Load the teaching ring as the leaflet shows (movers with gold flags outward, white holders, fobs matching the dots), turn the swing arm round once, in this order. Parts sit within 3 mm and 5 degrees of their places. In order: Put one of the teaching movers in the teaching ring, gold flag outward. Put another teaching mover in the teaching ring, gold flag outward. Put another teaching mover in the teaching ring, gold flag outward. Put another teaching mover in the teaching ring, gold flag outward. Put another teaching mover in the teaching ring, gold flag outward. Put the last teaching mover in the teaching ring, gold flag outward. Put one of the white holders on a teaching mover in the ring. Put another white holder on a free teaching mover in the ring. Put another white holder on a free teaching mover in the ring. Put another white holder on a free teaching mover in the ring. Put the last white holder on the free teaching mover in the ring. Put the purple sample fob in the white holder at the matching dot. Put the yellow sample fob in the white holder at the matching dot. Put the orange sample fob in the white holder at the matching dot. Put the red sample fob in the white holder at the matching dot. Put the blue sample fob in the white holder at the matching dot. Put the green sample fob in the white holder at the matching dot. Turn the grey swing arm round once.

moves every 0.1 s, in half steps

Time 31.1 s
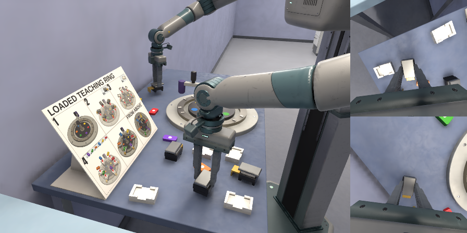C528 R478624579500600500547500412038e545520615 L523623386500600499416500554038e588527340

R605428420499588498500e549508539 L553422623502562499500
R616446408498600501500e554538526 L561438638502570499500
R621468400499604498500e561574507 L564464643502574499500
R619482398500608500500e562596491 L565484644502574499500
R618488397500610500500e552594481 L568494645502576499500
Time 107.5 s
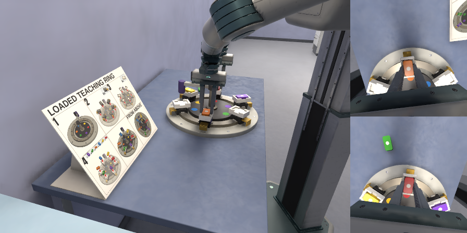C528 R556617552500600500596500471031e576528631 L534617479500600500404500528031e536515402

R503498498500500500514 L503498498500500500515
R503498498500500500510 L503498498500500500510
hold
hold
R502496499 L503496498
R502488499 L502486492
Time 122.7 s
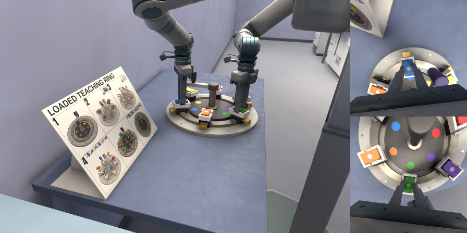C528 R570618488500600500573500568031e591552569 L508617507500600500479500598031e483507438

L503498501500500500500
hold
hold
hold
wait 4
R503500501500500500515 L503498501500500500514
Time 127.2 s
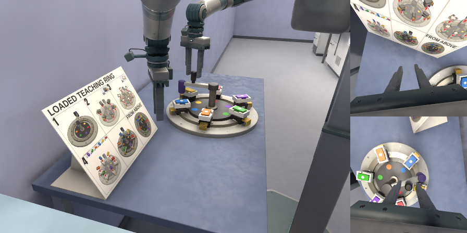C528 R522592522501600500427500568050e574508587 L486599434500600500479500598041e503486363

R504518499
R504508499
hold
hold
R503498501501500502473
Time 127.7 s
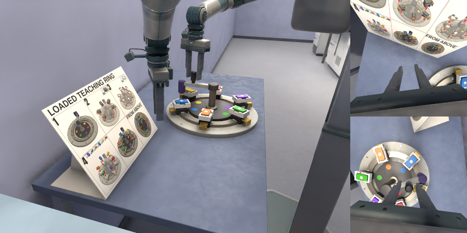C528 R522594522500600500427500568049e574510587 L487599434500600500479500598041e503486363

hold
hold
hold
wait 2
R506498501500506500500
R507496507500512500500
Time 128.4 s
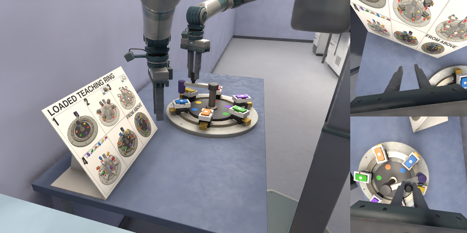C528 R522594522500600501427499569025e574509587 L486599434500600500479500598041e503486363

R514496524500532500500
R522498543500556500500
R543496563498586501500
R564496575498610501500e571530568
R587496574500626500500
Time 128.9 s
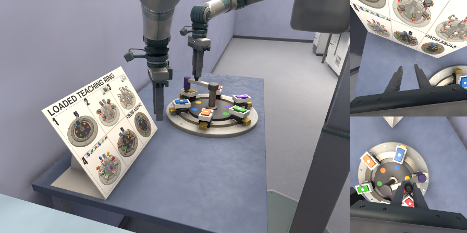C528 R526594530499600500460499592025e581511594 L486599434500600500479500598041e503486363

R604498562499636498500
R618500540499638498500
R625502519499638498500
R623502495499636498500
R618502474499634498500
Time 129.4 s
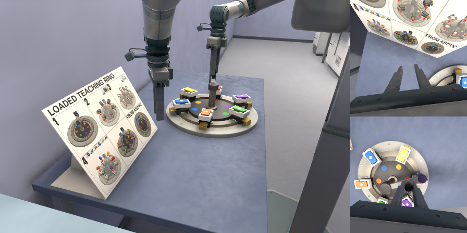C528 R550594538499600501557500582025e598520606 L487599434500600500479500598041e503486363

R606502454497632499500
R596502434497630499500
R580502418497630499500
R564502403497630499500e504604424
R547500392498632501500e492610401
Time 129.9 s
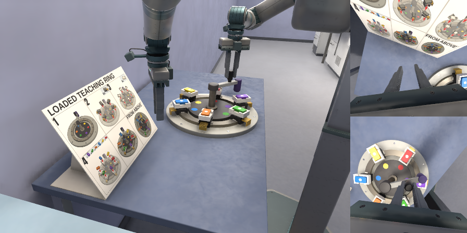C528 R565594526500600501599500516026e604537600 L487599434500600500479500598041e503486363

R525500381498636501500e482614379
R500500376498638501500e476608359
R470500375498642501500e467592350
R446500382499644503500e449550365
R424500397499644503500e425498401
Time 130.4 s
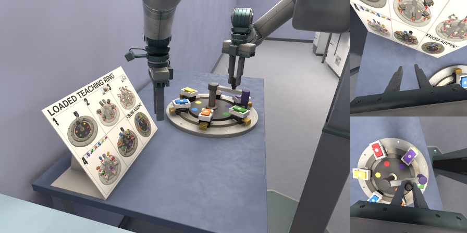C528 R563594501501600500563500423025e599556574 L487599433500600500479500598041e503486363

R410502419499644503500e406452438
R398502444498642501500e399420470
R389500469499642503500e401400490
R383500496501642502500e410390504
R378498521501644502500e439418503
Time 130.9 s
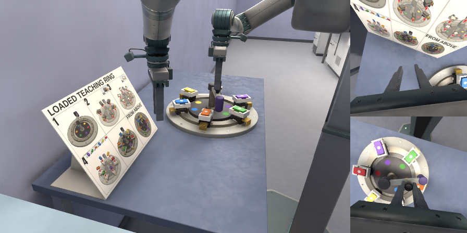C528 R545594491501600500481500402025e580542567 L486599434500600500479500598041e502486363

R382496547501644502500e470456502
R393494571501644502500e487470513
R413494592501644502500e501482526
R434494606501642502500
R458496616501640502500
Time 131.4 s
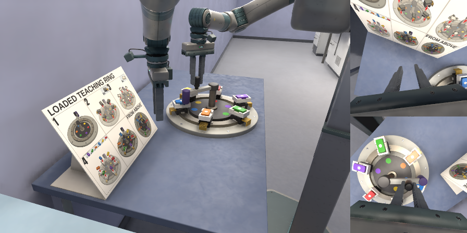C528 R524595504501600499408500461025e577536570 L486599434500600500479500598041e502486363

R479498614503630501500
R500500602503614501500
R511500580503590501500
R516498555503560501500
R514498531502534499500
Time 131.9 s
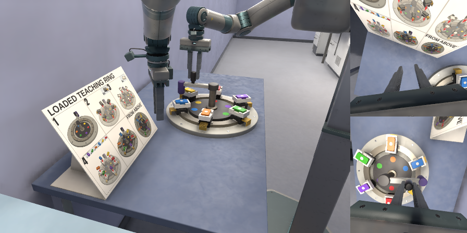C528 R522594523500600500407500536025e586541578 L487599434500600500479500598041e503486363

R510498515502516499500
R506498505500506500520
hold
hold
hold
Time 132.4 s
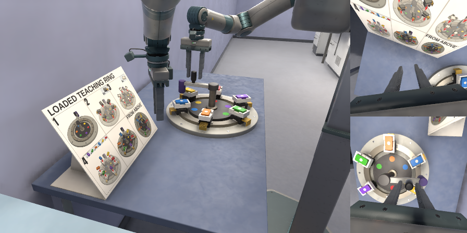C528 R523594524500600500409500541045e587542579 L487599434500600500479500598041e503486363

R503488501500498500506
R502464499500494500500
R503432501500484500506
R511398505500468500500e468422534
R532382519500450500506e471376574
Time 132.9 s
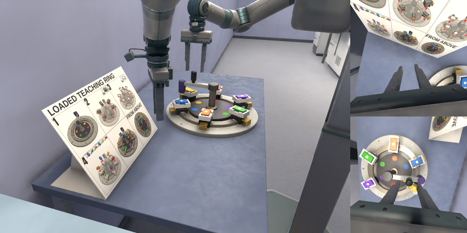C528 R523586524500600500406500534057e585537580 L486599434500600500479500598041e503486363

R578392546500438500500e502360613
R617422568502434499506e540370633
R634456578501442497500e571412624
R620480568498456497500e575450594
R579494545498474497500
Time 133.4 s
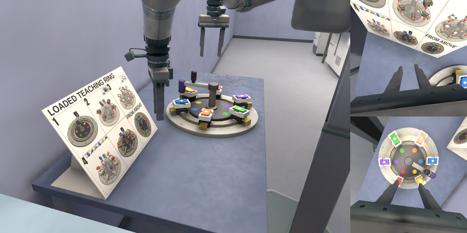C528 R543571536499600500400499493069e591516603 L487599434500600500479500598041e503486363

R542498522
hold
hold
hold
hold
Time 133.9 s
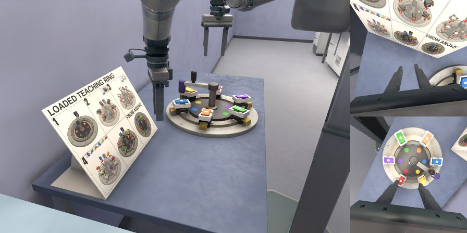C528 R546572537500600500401500489069e595515606 L486599433500600500479500598041e503486363

hold
hold
R504498499
R504498499
hold
hold
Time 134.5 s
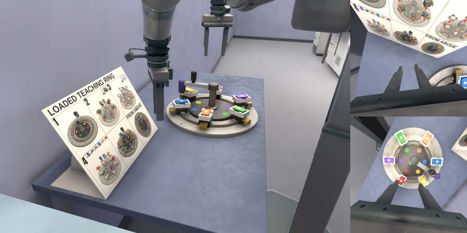C528 R546572538500600500401500489069e595515606 L486599434500600500479500598041e503486363

hold
hold
hold
R503498501
hold
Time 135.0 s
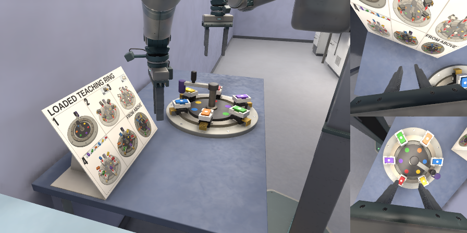C528 R546571538500600500401500489069e595515606 L487599434500600500479500598041e503486363

done
